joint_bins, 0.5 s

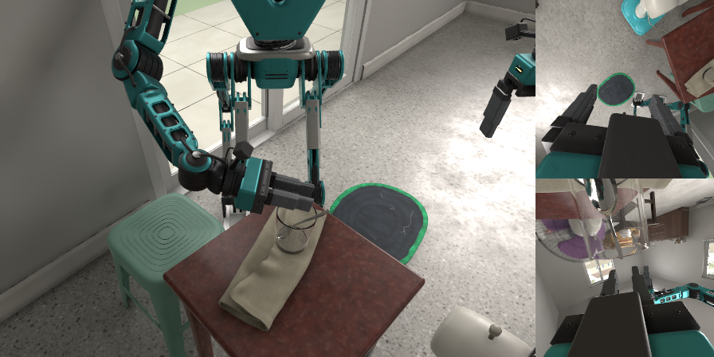R joints 42 20 -58 59 -48 47 -97, 537 22 652, 17 96 -21, -99 17 0, 26. L joints 88 58 -87 80 89 -91 22, 507 384 775, 0 0 -100, 0 -100 0, 94. Torso joints 18. Camera 1019 -74 1146, -73 4 -68, 5 100 0

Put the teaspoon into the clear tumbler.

149 194 97 226 96 95 211 71 128 128 128 128 128 128 128 255 128
